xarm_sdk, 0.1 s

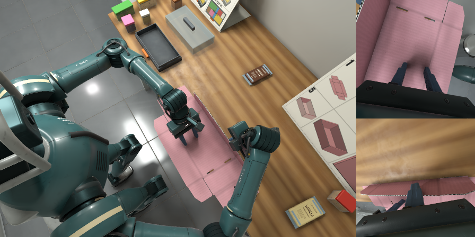R 523 -224 862, -1 29 -96, -8 -95 -29, 0. L 410 -118 818, -1 -40 -92, -100 1 1, 44. Base. Camera 285 -287 1579, 17 32 -93, 82 -57 -5
right.set_servo_cartesian([522.5, -224.1, 861.5, -163.0, 1.7, -4.4])
right.set_gripper_position(0)
left.set_servo_cartesian([409.7, -118.5, 817.7, 179.5, -23.7, -90.1])
left.set_gripper_position(337)
base.move(0.0, 0.0, 0.0)

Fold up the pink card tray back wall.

right.set_servo_cartesian([499.5, -222.2, 856.7, -162.8, -2.2, -3.8])
right.set_gripper_position(2)
left.set_servo_cartesian([410.8, -118.5, 807.5, 178.8, -23.1, -89.7])
left.set_gripper_position(343)
base.move(-0.1, 0.0, 0.0)
